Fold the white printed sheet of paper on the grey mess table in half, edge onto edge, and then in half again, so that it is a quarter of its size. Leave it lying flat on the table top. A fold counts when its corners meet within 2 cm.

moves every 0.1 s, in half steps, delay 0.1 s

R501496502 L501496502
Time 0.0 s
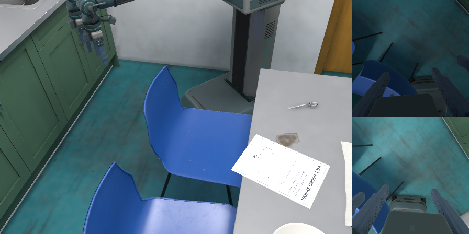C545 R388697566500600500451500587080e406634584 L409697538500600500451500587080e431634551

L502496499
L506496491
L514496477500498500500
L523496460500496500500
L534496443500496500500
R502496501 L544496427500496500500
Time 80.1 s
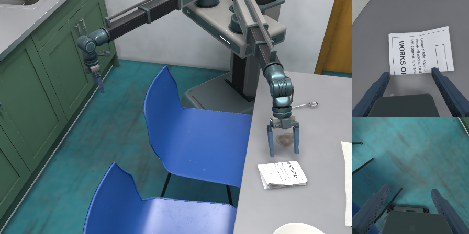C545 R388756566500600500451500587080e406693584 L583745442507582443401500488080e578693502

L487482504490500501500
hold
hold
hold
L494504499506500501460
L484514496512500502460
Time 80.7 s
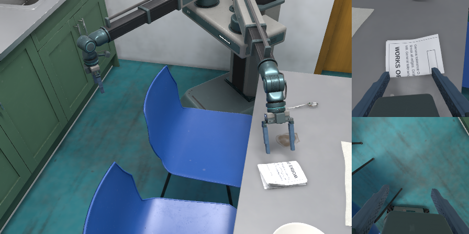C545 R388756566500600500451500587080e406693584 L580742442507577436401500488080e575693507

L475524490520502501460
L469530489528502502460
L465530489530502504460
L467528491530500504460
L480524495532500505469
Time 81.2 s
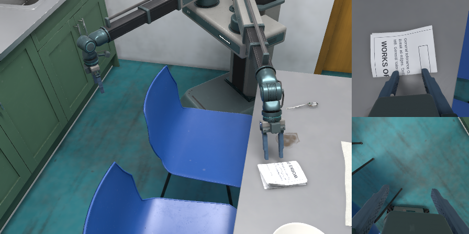C545 R388756566500600500451500587080e406693584 L574749439505588452401500489040e570693495

L492522499532500503500
L500518500532500503500
L500512502532500505500
L502510500532500505500
L502504500530500504500
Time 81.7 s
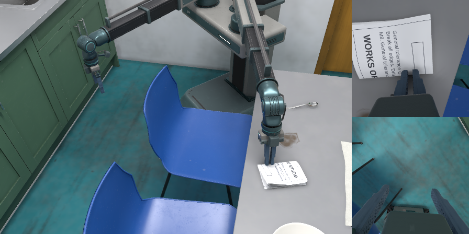C545 R388756566500600500451500587080e406693584 L571755438502598479401500489008e570693477

L502502500526500502500
L502502500518500501500
L502500500510500501500
hold
hold
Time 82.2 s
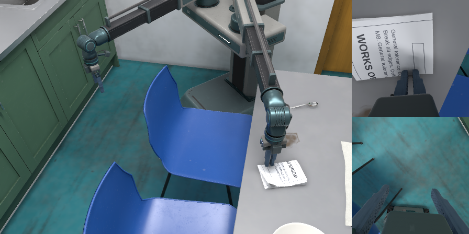C545 R388756566500600500451500587080e406693584 L571756438500600497401500489008e571693465

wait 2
L502500500494500499500
L502500500486500498500
L502496500476500497500
L502492498470500496500
L502484500466500497500
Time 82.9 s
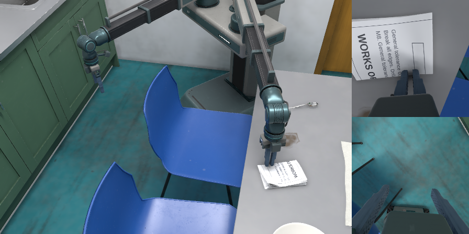C545 R388756566500600500451500587080e406694584 L571756438501599488401500489008e570694470

L500478500466500497500
L486478500474500498500
L474482498484500498500
L468492497496500499500
L470500500506500501500
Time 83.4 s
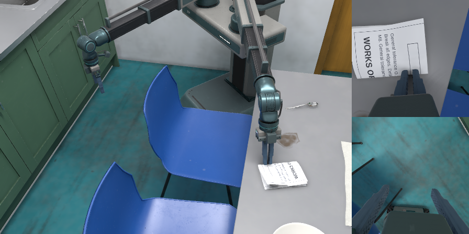C545 R388757566500600500451500587080e406694584 L567753437504594465401500490008e565694484

L480508499520500503500
L492512501528500502500
L500512500534500503500
L501506504534500505500
L502502502528500504500
